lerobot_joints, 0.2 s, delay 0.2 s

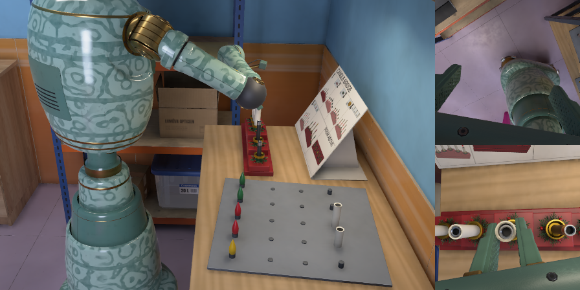R joints 51 46 -61 114 73 -122 -47, 486 -280 183, 40 -30 -87, -60 -80 0, 21. L joints 83 59 -91 119 110 -100 91, 398 262 212, 0 0 -100, 0 -100 0, 110. Torso joints 378. Base. Camera -768 -1257 849, 65 60 -47, 69 -72 1
{"right_j1.pos": 51.0, "right_j2.pos": 46.1, "right_j3.pos": -61.0, "right_j4.pos": 114.0, "right_j5.pos": 73.0, "right_j6.pos": -121.8, "right_j7.pos": -46.8, "right_grip.pos": 19, "left_j1.pos": 83.2, "left_j2.pos": 59.4, "left_j3.pos": -90.9, "left_j4.pos": 119.0, "left_j5.pos": 110.1, "left_j6.pos": -100.2, "left_j7.pos": 91.2, "left_grip.pos": 100, "t1.pos": 378.1, "forward.pos": 0.0, "left.pos": 0.0, "turn_left.pos": 0.0}

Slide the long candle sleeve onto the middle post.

{"right_j1.pos": 50.6, "right_j2.pos": 46.0, "right_j3.pos": -61.2, "right_j4.pos": 113.5, "right_j5.pos": 71.9, "right_j6.pos": -120.7, "right_j7.pos": -47.4, "right_grip.pos": 14, "left_j1.pos": 83.2, "left_j2.pos": 59.4, "left_j3.pos": -90.9, "left_j4.pos": 118.9, "left_j5.pos": 110.1, "left_j6.pos": -100.2, "left_j7.pos": 91.2, "left_grip.pos": 100, "t1.pos": 378.1, "forward.pos": 0.1, "left.pos": 0.0, "turn_left.pos": 0.0}
